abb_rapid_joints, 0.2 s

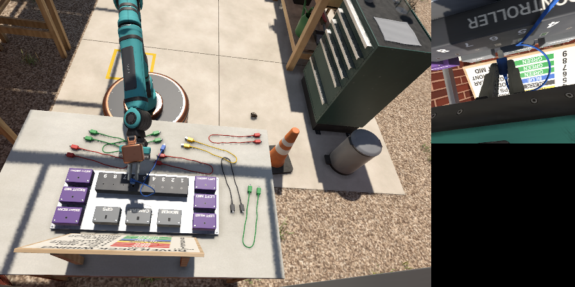R joints -20 -1 116 -60 11 65, 775 215 933, 86 13 -50, -15 99 0, 16. Camera 1151 457 1889, -53 4 -85, -15 98 14
MoveAbsJ [-19.7,-0.9,115.5,-59.7,11.4,64.7], vmax, fine, tool0;
g_MoveTo 15.6;

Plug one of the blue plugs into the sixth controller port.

MoveAbsJ [-19.3,-0.3,115.4,-60.8,10.9,65.8], vmax, fine, tool0;
g_MoveTo 0.4;
